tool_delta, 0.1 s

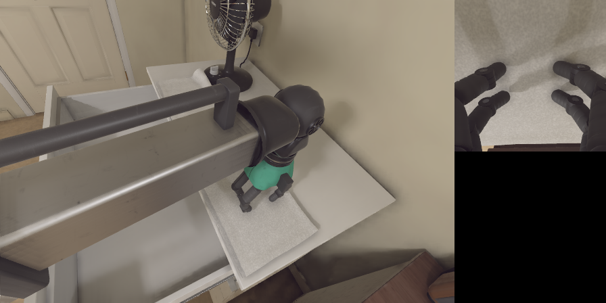R 120 415 233, 0 100 0, 90 0 43, 50, tips 19 -33 147, 18 33 147, -18 33 146, -18 -33 146. Camera 602, 9 75 66, 99 -12 0

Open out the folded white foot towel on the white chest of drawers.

R500500501t500500500i500500500m500500500r500500500
